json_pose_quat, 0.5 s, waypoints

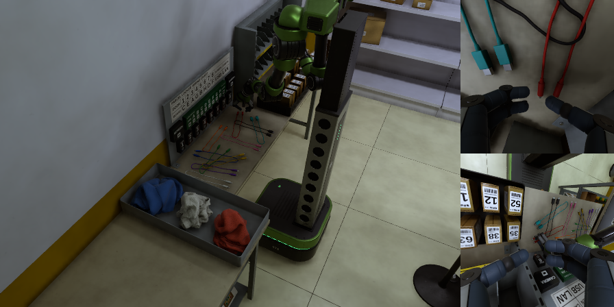R 301 -323 314, 10 46 -88, -24 87 43, 22, tips 0 -20 130, 12 19 130, -12 19 130. L 465 -152 36, 4 -16 -99, 92 39 -3, 22, tips 0 20 129, 12 -19 131, -12 -19 131. Base. Camera -429 1687 1490, 35 -66 -67, -88 -48 1
{"right": {"position": [0.301, -0.323, 0.314], "rotation": [0.076, -0.107, 0.964, 0.233], "gripper": 0.022, "thumb": [0.000, -0.020, 0.130], "index": [0.012, 0.019, 0.130], "middle": [-0.012, 0.019, 0.130]}, "left": {"position": [0.465, -0.152, 0.036], "rotation": [0.060, 0.547, 0.833, -0.059], "gripper": 0.022, "thumb": [0.000, 0.020, 0.129], "index": [0.012, -0.019, 0.131], "middle": [-0.012, -0.019, 0.131]}, "base": [0.000, 0.000, 0.000]}

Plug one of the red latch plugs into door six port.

{"right": {"position": [0.301, -0.323, 0.313], "thumb": [0.000, -0.021, 0.130]}, "left": {"position": [0.462, -0.151, -0.001], "rotation": [0.042, 0.536, 0.842, -0.048], "index": [0.012, -0.018, 0.130], "middle": [-0.012, -0.018, 0.130]}}
